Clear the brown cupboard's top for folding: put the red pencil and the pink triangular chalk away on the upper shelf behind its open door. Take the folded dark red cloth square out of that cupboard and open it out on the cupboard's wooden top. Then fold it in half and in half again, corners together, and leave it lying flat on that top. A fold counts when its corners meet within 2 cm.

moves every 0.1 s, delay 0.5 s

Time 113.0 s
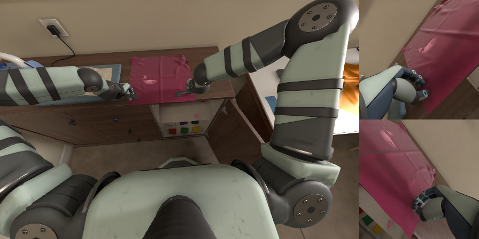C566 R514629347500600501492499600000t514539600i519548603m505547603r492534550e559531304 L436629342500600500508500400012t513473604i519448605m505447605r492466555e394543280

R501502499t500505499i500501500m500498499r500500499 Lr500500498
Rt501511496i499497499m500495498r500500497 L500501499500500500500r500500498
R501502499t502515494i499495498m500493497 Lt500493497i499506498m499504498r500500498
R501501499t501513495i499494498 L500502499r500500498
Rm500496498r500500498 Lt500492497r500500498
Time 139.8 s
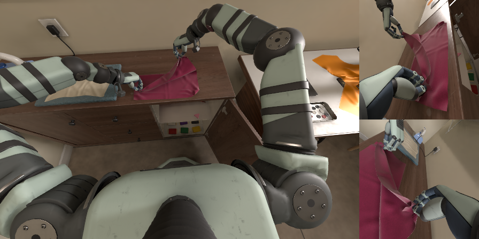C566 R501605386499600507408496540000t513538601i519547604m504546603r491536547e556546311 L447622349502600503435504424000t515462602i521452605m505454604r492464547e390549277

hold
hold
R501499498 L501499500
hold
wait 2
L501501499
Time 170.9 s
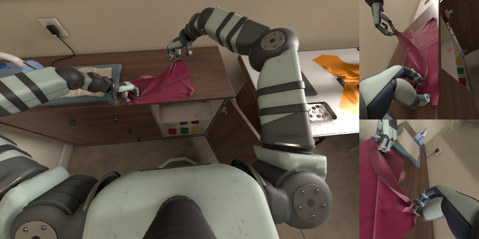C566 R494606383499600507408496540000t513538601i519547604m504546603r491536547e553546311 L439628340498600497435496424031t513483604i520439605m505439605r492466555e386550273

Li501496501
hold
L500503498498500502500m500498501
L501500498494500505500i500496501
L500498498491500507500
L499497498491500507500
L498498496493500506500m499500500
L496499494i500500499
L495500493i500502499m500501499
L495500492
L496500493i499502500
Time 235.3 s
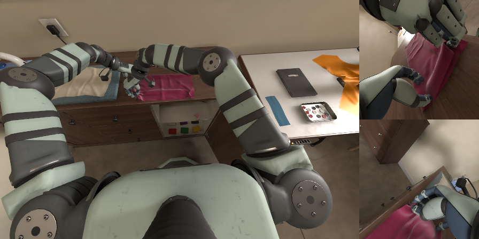C566 R446623341500600500403500475000t514537602i520548605m505546604r491536547e523553308 L438628370499600507402501478034t513484605i520438605m505437605r492466556e409556296

L503502499i500506499m500505499r500500498
L503502499i500505500m500504500r500500498
L503502499t500496499i500505499m500504499r500500498
L502503499t500496499i500504500m500504500r500500498
L502503499t500495498i500504499m500504499r500500498
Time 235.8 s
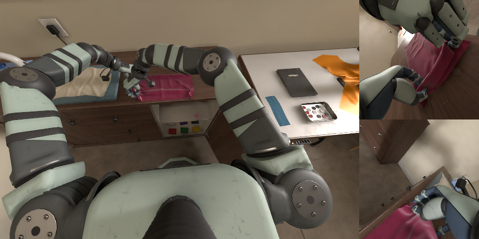C566 R445623341500600500403500475000t514537602i520548605m505546604r491536547e523553307 L439629370499600507402501478010t514468601i519446603m505445603r492466553e410556296

L503503499t501494498i500504500r500499498
L503503499t501493498i499505500m499504499r500499498
L503503499t501492497i499504499
L503504499t501491497i499504499m500504499r500499499
L504504499t501490496i500505498m500505498r500499499
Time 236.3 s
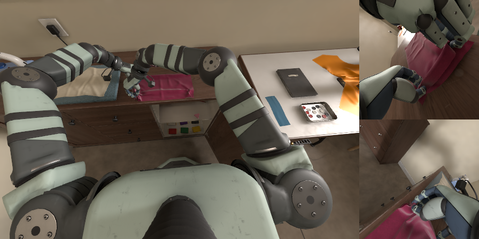C566 R445623341500600500403500475000t514537602i520548605m505546604r491536547e523553307 L440629370499600507402501478000t514464601i519452603m505450603r492466550e410556296

hold
L503503499r500499499
hold
hold
hold
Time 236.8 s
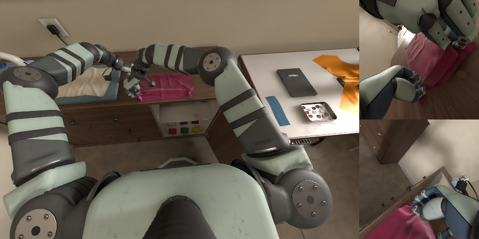C566 R446623341500600500403500475000t514537602i520548605m505546604r491536547e524553308 L441629371499600507402501478000t514465602i519453604m505452603r492465548e411556297

R502497499 L502501498
R503494499 L504497498
R506489500500501501500 L507489499
R509485500500502502500 L510481500501501500500t500490496
R511481499500502503500 L513474500
R513478499500502504500 L516471500501501500500
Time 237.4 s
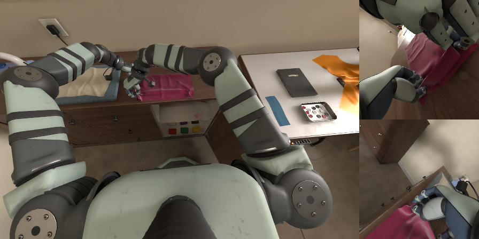C566 R446623341500600500403500475000t514537602i520548605m505546604r491536547e524553308 L442629371499600507402501478000t514465602i520453604m505452603r492464547e411556297

R516478500499503505500 L518470500502501500500
R520479499499503506500 L520471499503501501500
R523479499499504507500 L524473500503502501500
R526478500498505507500 L527476500503502501500t500490496
R530481501498505508500 L529480501503502500500
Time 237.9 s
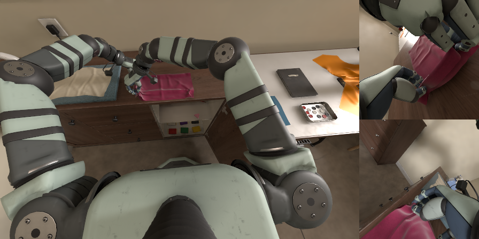C566 R449616341497600500403497477000t514537602i520548605m505546604r491536547e529549308 L446621371499600508402501479000t514464602i520452604m505452603r492464547e412552296

R532484501499505508500 L530482501504501500500
R533488501499505508500e543503500 L532487502504502501500
R534491502499505508500e543506498 L533490502504502501500i498506498
R535496502499504508500e541509496 L533495503504502500500
R534499502499504507500e539510494 L532498503504501500500
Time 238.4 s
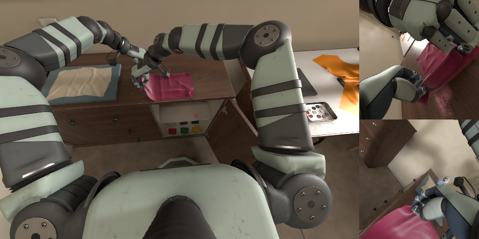C566 R460605341485599498402485485000t514537602i520548605m505546604r491536547e546542309 L458607371498599513402501482000t514464602i520452604m505452603r492464547e416544295

R534503502499505507500 L531503502504501501500i499507498
R534506502499505508500 L532506500504502501500
R533510501500505508500 L532509500504502501500
R531513501500505507500 L531512502504501500500t501489496
R530516501500504507500 L529517503504501500500m500505499
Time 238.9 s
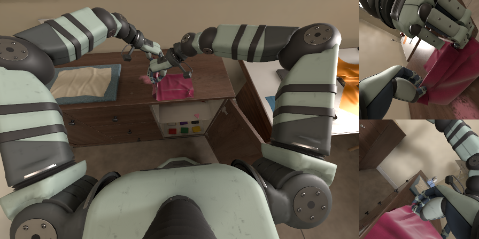C566 R476600342471596499405471493000t514537602i520548605m505546604r491536547e568542308 L474602373498598519401501485000t514464602i519452604m505452603r492464547e423541297

R528519501500504507500 L527520503504502501500e520518510
R524519500500504507500 L523519501503502501500
R520516499500504506500 L518516499502501500500t501488495i499508497m500506497
R513511499500503504500 L512510499502500500500
R507507499 L507506500502500500500
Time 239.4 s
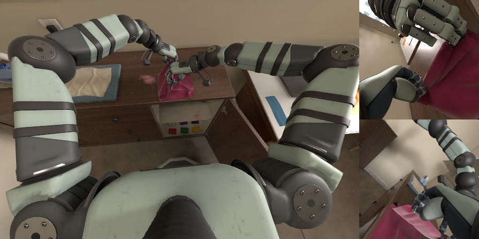C566 R493605344458591502409458502000t514537602i520548605m505546604r491536547e587549302 L490607375498597526401501487000t514464602i519452605m505452603r492464547e431543300

L503502500
R500501499500500500500
hold
hold
L499499498
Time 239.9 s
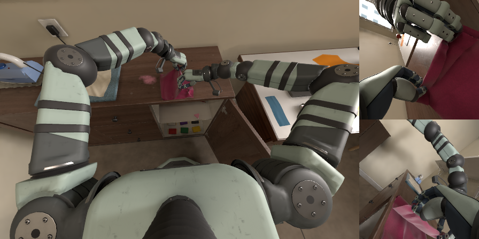C566 R503613344449586505414449508000t514537602i520548605m505546603r491536547e597558297 L501615375497595530401500490000t514464602i519452605m505453604r492464547e439549303

hold
R498499499
R497499499
R497499500
hold
R499499499
hold
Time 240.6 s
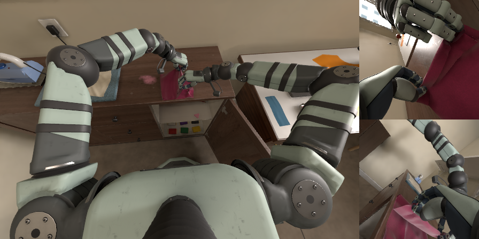C566 R504614344449586505414449508000t514537602i520548605m505546603r491536547e598559297 L501616376497595531401500490000t514464602i519452605m506453604r492464547e440549304

R500500498501500501500
R501502499501500502500 L500502499
R502505499501500504500 L502505499
R504510499501500507500 L503510499500501500500
R505514499501501510500 L503512499
R505514500500501511500 L504513499
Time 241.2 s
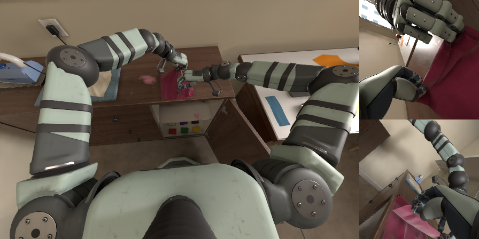C566 R503614344449586505415449508000t514537602i520548605m505546603r491536547e597559298 L501615376497595531401500490000t514464602i519452605m506453604r492464547e440549304

R505513500501500510500 L504512499
R504512499501500508500 L503511499
R502510499501500506500 L503509499
R501507499501500505500 L502507499
R500504499 L500504499
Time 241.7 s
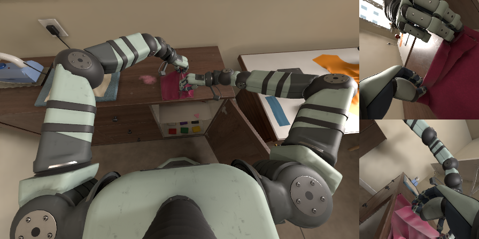C566 R505618344439579507421439507000t514537602i520548604m505546603r491536547e599565297 L503620376497595531400500491000t514464602i519452605m506453604r492464547e441552304

R500502499500500501500
hold
hold
hold
hold
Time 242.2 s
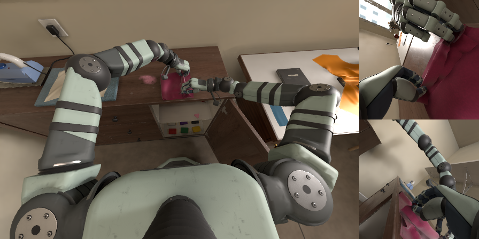C566 R506624344430571508429429506000t514537602i520548604m505545603r491536547e600574296 L505625376497595531400500491000t514464602i519452605m506453604r492464547e443555305

hold
L498499498
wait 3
L501499499
R498499499t500506498i499495499m500498499r501499502 L502500498t500493498i500505499m499503499r500501502
R497498499t499495501i499502500m500504501r501499504 L504500498t499503501i500499500m500498501r500501504
R497497499t499491503i500503501m500505502r501498507 L504500498t498507502i500497500m500496501r500502508
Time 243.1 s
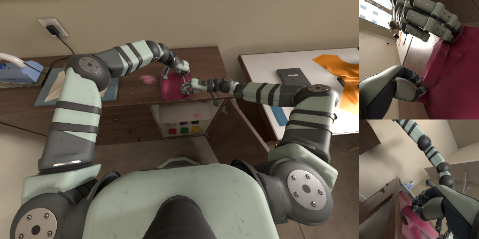C566 R506624344429570508430429506000t514537602i520548604m505545603r491536547e600574296 L504625376497595531400500491000t514464602i519452605m506453604r492464547e443556305

R497496499t499487502i500507500m500508501r500500506 L505499499t498512502i500493500m500492501
R498496499t499493502i500503501m500503501r500499505 L506498499t499507502i500497501m500497501
R498496500t500494500i500504500m500504500 L506498499t500506500i500496500m500496500r500500502
R499495500500500500500t500498500i500501500m500501500 L506498499t500501500i500499500m500499500
R499493499t500496500i500504500m500504500 L505497499t500504500i500496500m500496500
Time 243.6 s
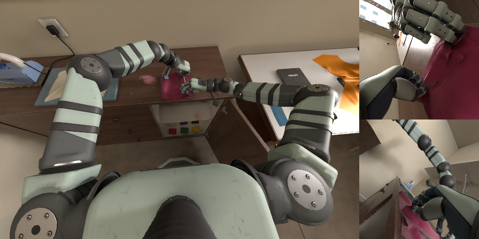C566 R506624344429570508430429506000t514536603i520548605m505547604r492535549e599574297 L506626376497595531400500491001t514466603i520452605m505452604r492465549e444556305

R501491498500500499500t500493500i500507500m500507500 L505495499t500507500i500493500m500493500
R506488498499500496500t500492500i500508500m500508500 L502489499t500507500i500493500m500493500
R509485498499499492500i500505500 L499484498
R511484498499499489500t500497500e506480495 L494481497499500500500
R511486498499500486500 L490482496498500500500
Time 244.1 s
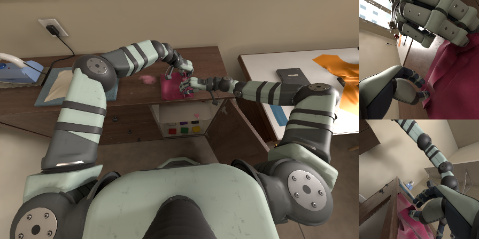C566 R505622345429570507430429506016t513525604i520554605m505553605r492534555e599574297 L509625376497595531400500491017t513475605i520446605m505446605r492466555e447556305

R511489500499500483500 L483485495497500500500t500501500
R510492500498500481500 L478489492495500499500
R510494500498500481500 L476490491495500499500
R510494499499500481500 L477490491495500499500
R508494499499499485500 L481491492496500500500
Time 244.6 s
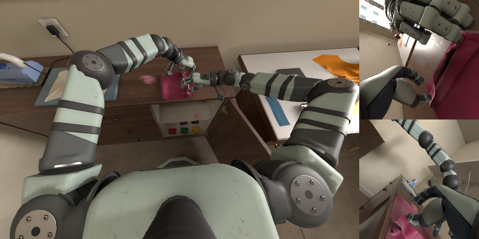C566 R510616344438579506422438507032t513517605i520561605m505562605r492534555e602566294 L509619376497595530400500491031t512482605i520439605m505438605r492466556e447553305

R505496499499500489500 L485494494497500500500
R503498499499500494500
R501499499500500497500 L496499499
R500499499
hold
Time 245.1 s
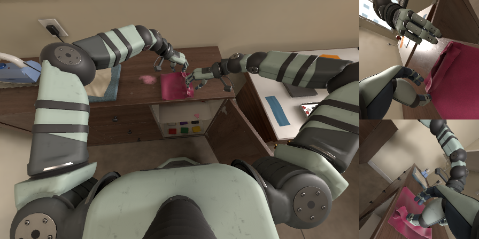C566 R516613344467594503406466508032t513517605i520561605m505562605r492534555e601552293 L498613372498597522400500490032t512483605i520439605m505438605r492466556e439547303

R498499499t500499500i500502500m500501500 Lt500501500i500498500m500499500
R496500500500499498500t500495500i500505500m500505500 L500499499501500499500t500505500i500495500m500495500
R493500501500498495500t500499500i500501500m500501500 L502500501501500497500t500501500i500499500m500499500
R489501502500497490500t500496500i500503500m500503500 L503501504502501494500t500504500i500497500m500497500
R485501503500496485500t500499500i500501500m500501500 L505501506504501492500t500501500i500499500m500499500
R482501503500495483500t500495500i500505500m500505500 L506501507505501491500t500505500i500495500m500495500e494518504
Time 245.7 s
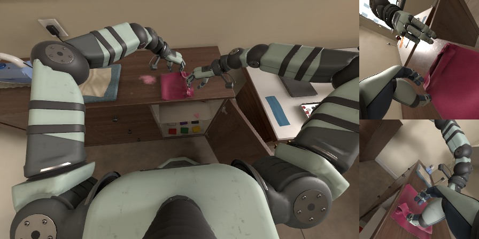C566 R518612344474597502404474509032t513517605i520561605m505562605r492534555e598547293 L496612372498598520400500491032t512483605i520439605m505438605r492466556e436546302

R481501503501495482500t500499500i500501500m500501500 L507502507505502490500t500501500i500499500m500499500
R483502503501495483500t500496500i500504500m500503500 L507504506505502491500t501504500i500497500m500497500
R485504502500495485500t500494500i500506500m500506500 L507505506504501492500t501506500i500494500m500495500
R490507501500496489500t500491500i500509500m500509500 L506507504503501494500t500509500i500491500m500491500
R495511500500498493500t500489500i500511500m500511500 L505510502502501496500t500509500i500491500m500491500
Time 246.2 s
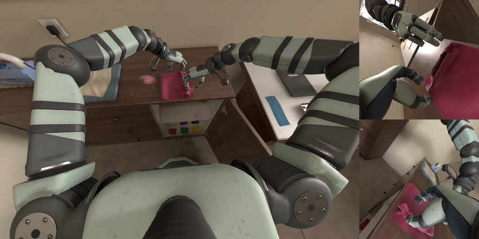C566 R514613346487599501401487505039t512513605i520565605m505565605r492534555e590542298 L497613373505597523401508492039t512486605i520435605m505435605r492466556e434549303

R500514500t500488500i500511500m500511500 L503512500
R502514500t500490500m500510500e498512507 L502514499
R503514500i500506500 L501514499
R503514499m500503500 L502514498
R502511499i500501500 L501510498
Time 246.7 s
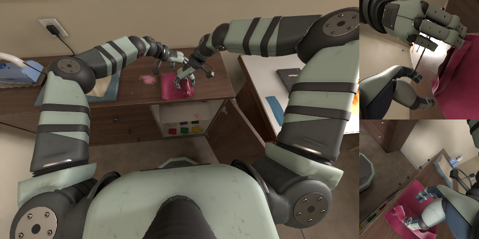C566 R508615347515599501401515496054t512506605i520573605m505573605r492534555e570534303 L502615377520593529403523495053t513493605i520428605m505428605r492466556e433558304

R500506499 L501506498
R500502499
hold
hold
hold
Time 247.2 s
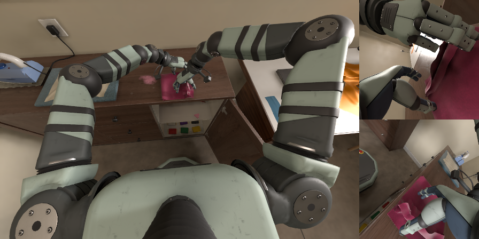C566 R508623348517599501402517495080t512494604i520586605m505586605r492534555e568539306 L503623378522593530403524496065t513499605i520422605m505422605r492466556e434563305

hold
hold
R500500499
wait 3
R502500500 L501499500
R504501501 L502500501
R507501501 L503501502
R508501500 L503500503
